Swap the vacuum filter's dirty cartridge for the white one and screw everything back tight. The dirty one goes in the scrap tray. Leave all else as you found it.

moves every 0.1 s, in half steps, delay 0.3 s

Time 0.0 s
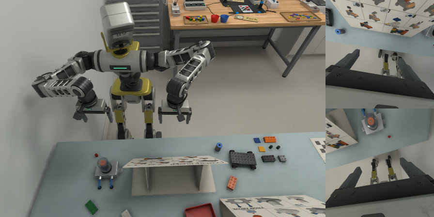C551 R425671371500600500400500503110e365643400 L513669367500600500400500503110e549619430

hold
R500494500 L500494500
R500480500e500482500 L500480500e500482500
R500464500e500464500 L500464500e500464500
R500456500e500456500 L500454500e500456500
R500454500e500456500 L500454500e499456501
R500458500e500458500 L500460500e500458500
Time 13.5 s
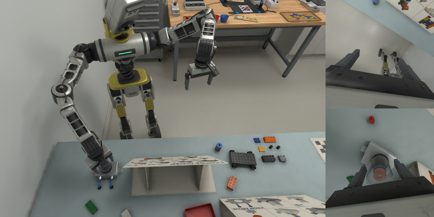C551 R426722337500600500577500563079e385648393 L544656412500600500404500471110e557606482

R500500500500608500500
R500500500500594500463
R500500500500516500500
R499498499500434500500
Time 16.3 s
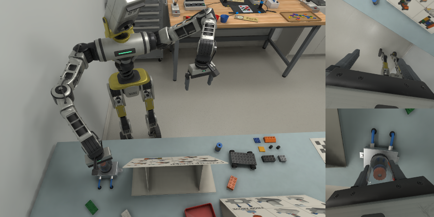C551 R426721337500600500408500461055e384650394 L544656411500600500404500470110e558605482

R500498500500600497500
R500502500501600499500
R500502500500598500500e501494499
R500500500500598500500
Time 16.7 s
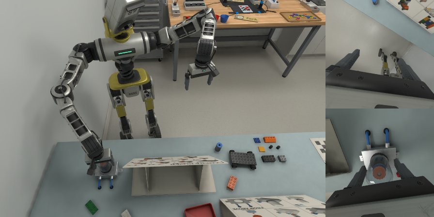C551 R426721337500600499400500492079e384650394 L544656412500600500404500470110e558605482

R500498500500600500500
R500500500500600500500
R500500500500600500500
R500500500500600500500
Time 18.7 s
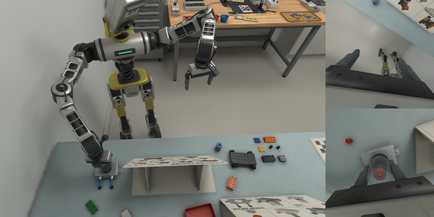C551 R426721337500600500600500504056e385647393 L544656412500600500404500470110e558605482

R500498500500400500500
R499498501500400500500
R499498501500400500500
R499498501500400500500
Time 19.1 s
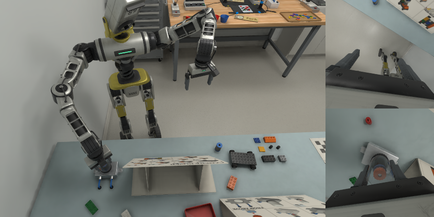C551 R426721337500600500569500572056e385648393 L544656412500600500404500470110e558605482

R499498501500400500500
R500498503500400500500
R500498503500400500500
R500498503500400500500
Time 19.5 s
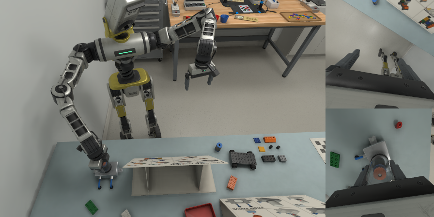C551 R426721337500600500500500600056e385649393 L544656411500600500404500470110e558605482

R500498503500400500500
R500498503500400500500
R500498503500400500500e496496501
R500498503500400500500
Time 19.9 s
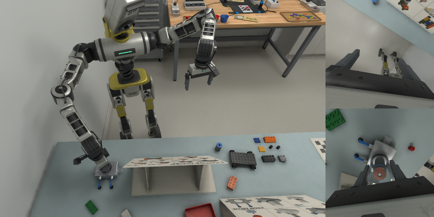C551 R426721337500600500430500572056e385650394 L544656411500600500404500470110e558605482

R500498503501400499500
R500500503503408500500
R498496504501444501500
R498490504500480500500
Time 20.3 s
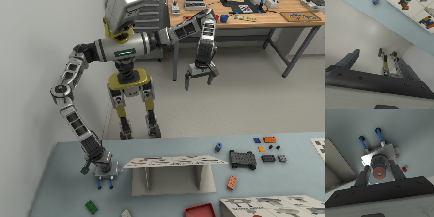C551 R426721337500600499400500503056e384650394 L544656412500600500404500470110e557606482

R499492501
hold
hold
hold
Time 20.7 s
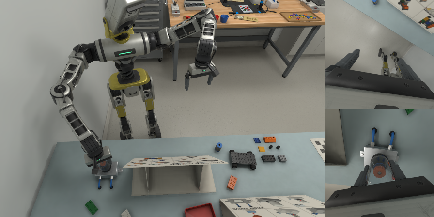C551 R426720337500600500409500460056e383650394 L544656412500600500404500470110e557606482

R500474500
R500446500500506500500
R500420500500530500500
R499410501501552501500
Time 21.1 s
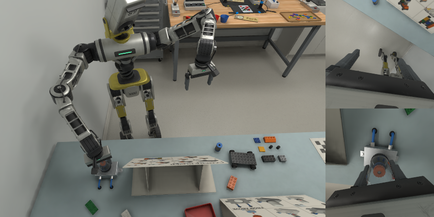C551 R426719337501600500408501460056e383649394 L544656412500600500404500470110e557606482

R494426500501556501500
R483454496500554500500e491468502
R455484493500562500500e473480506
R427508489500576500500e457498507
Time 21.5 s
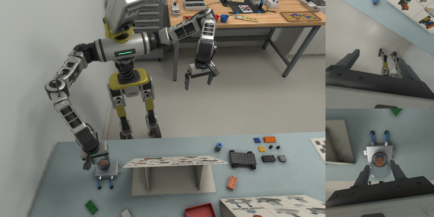C551 R425704337500600500402500480057e381642394 L544656412500600500404500470110e557606482

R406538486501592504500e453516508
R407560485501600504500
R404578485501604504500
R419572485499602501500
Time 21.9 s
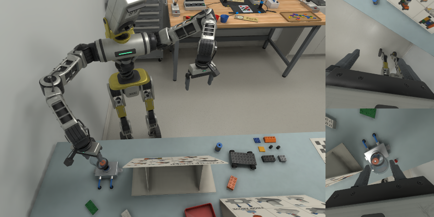C551 R417698336501600499404501529042e376638395 L545656412500600500404500470110e557606482

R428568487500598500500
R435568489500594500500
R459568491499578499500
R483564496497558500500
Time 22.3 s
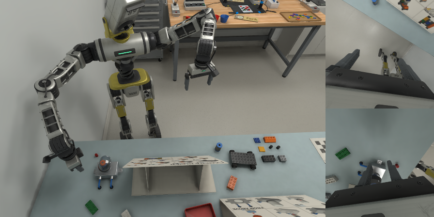C551 R398713333500600500453500588042e368644397 L544656411500600500404500471110e558605482

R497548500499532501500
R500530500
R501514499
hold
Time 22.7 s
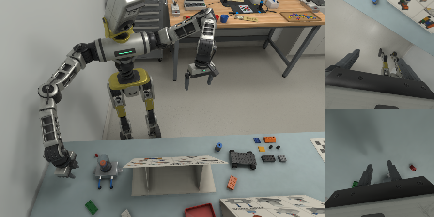C551 R389727331500600500511500599042e368652397 L544656412500600500404500470110e558605482

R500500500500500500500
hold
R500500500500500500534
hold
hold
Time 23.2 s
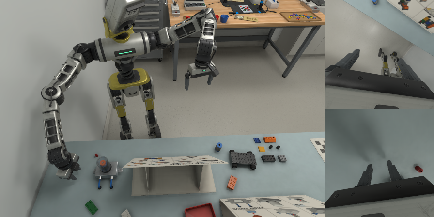C551 R389732331500600500515500599042e370655397 L544656412500600500404500470110e558605482

hold
R500496500500502500500
R500476500500508500500
R500450500500516500500
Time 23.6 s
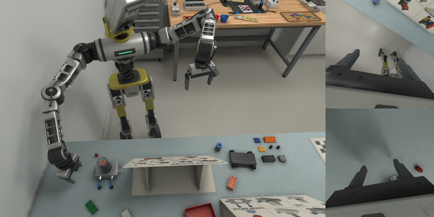C551 R389732331500600500515500599076e370655397 L544656412500600500404500470110e558605482

R500426500500532500500
R501414501500544500500
R510424502500544500500
R524440502501540499500
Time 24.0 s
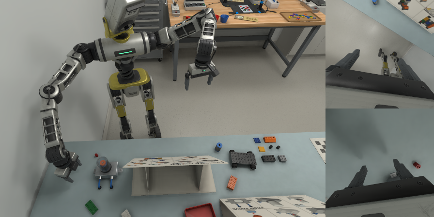C551 R389726331500600500521501598076e368651397 L544656412500600500404500470110e558605482

R554454505501542499500e521468494
R582464509501550499500
R596468515501554499500
R596470518501554501500
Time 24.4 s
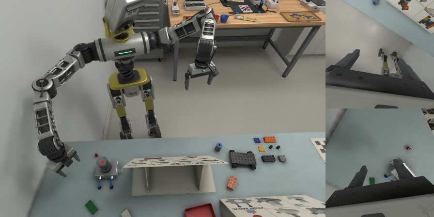C551 R391710331500600500551500586076e365643397 L544656412500600500404500470110e558605482

R593472518501554501500
R587478518500552500500
R566496513499542501500
R541518509500532500500
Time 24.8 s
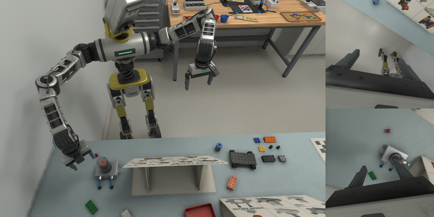C551 R411702334500600500581500559076e374638395 L544656412500600500404500470110e557606482

R517550504500534500500
R506574500499542499500
R500578500500540500500
R497568500500532500500
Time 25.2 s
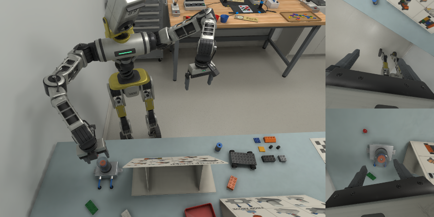C551 R425701337499600500595500530076e382637394 L544656412500600500404500470110e557606482

R500548500500518500500
R500530500
R500514500
hold
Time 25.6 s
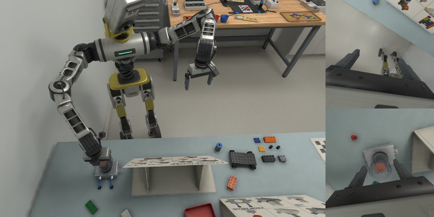C551 R426717337499600500600501501076e384645393 L544656412500600500404500470110e557606482

hold
hold
hold
hold
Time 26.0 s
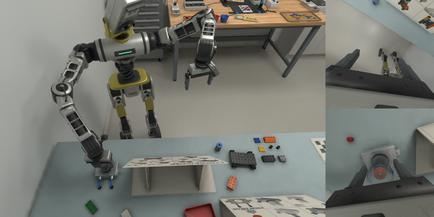C551 R426721337499600500600501499076e385647393 L544656412500600500404500470110e558606482

hold
R500500500500500500466
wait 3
R497500500500484500500
R497500500500454500500
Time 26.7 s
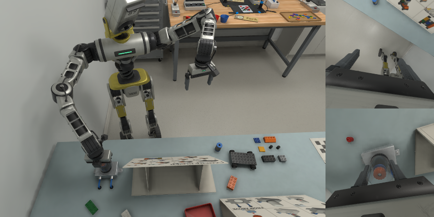C551 R426721337500600500600500499055e385647393 L544656412500600500404500470110e558606482

R497500500500432500500
R499500501500420500500
R499498501500416500500
R497498503500418500500
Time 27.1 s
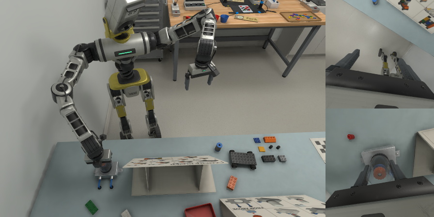C551 R426721337500600500599500512056e385647393 L544656412500600500404500470110e558606482

R499496501500436500500
R497490503500464500500
R499488501
hold
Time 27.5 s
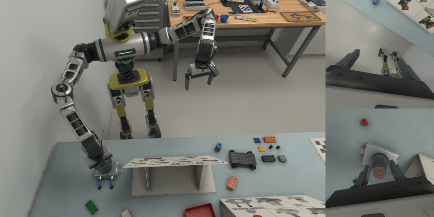C551 R426721337500600500578500562056e385648393 L544656411500600500404500470110e558606482

hold
R500496500
R500510500500500500524
R500510500
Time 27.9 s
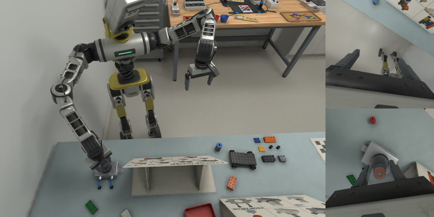C551 R426720337499600500569500573055e385648393 L544656411500600500404500470110e557606482

hold
hold
R500500500500500500463
hold
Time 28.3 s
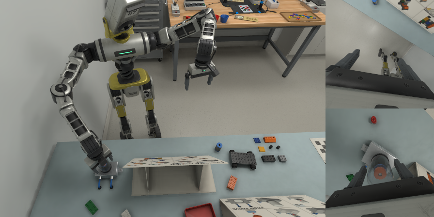C551 R426721337500600500568500574079e385648393 L544656411500600500404500470110e557606482

hold
hold
R500500500500494500500
R500500500500462500500
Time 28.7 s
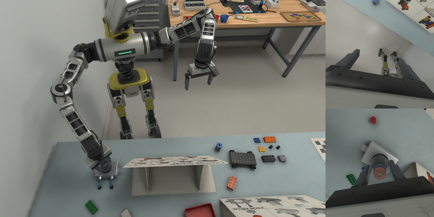C551 R426721337500600500568500574055e385648393 L544656412500600500404500470110e557606482

R500500500500424500500
R500500500500404500500
R500500500500402500500
R503500500500402500500
